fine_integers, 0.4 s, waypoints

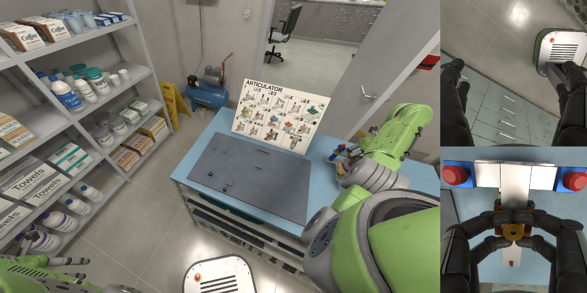R 394 -666 110, 0 0 -100, -49 -87 0, 0, tips 18 -7 131, 18 7 131, -18 9 130, -18 -9 130. L 202 461 87, 0 0 -100, 0 -100 0, 126, tips 18 74 147, 18 -74 147, -18 -74 147, -18 74 147. Base. Head -10 50. Camera 108 -15 691, 63 -11 -77, -17 -98 0
39377,-66585,11041,-30393,7878,28,0,1848,-673,13061,1842,712,13061,-1842,919,13027,-1842,-907,13029,20250,46096,8665,-31414,1,35,12610,1842,7400,14657,1842,-7408,14653,-1842,-7408,14653,-1842,7408,14653,0,0,0,-1738,8774

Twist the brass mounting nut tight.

39364,-66591,11072,-30395,7879,22,0,1849,-385,12880,1842,-124,12633,-1842,19,12655,-1842,-229,12756,20228,46092,8673,-31425,-2,42,12610,1842,7402,14656,1842,-7410,14652,-1842,-7410,14652,-1842,7410,14652,-9,-17,-1,-1733,8774
